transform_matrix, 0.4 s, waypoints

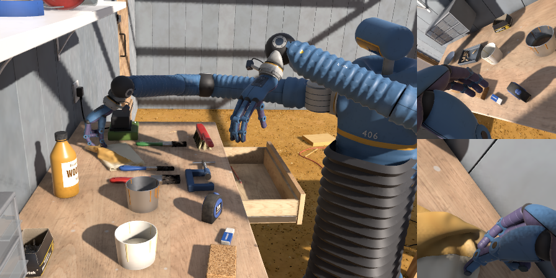R 783 -785 181, -1 0 -100, 85 -52 0, 12, tips 16 21 145, 15 61 142, 6 34 80, -9 31 70. L 741 -139 386, 0 0 -100, -100 0 0, 116, tips 15 27 139, 23 -111 142, 6 -111 142, -10 -112 137. Camera 1623 431 742, -73 -59 -35, -64 77 3
right matrix: 0.523 0.852 -0.005 0.783 0.852 -0.523 0.000 -0.785 -0.003 -0.004 -1.000 0.181; gripper: 0.012; thumb: 0.016 0.021 0.145; index: 0.015 0.061 0.142; middle: 0.006 0.034 0.080; ring: -0.009 0.031 0.070
left matrix: 0.001 -1.000 -0.002 0.741 -1.000 -0.001 0.002 -0.139 -0.002 0.002 -1.000 0.386; gripper: 0.116; thumb: 0.015 0.027 0.139; index: 0.023 -0.111 0.142; middle: 0.006 -0.111 0.142; ring: -0.010 -0.112 0.137

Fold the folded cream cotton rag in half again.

right matrix: 0.523 0.852 -0.002 0.779 0.852 -0.523 0.002 -0.783 0.000 -0.003 -1.000 0.174; gripper: 0.017; thumb: 0.014 0.015 0.144; index: 0.015 0.067 0.142; middle: 0.006 0.034 0.081; ring: -0.009 0.031 0.071
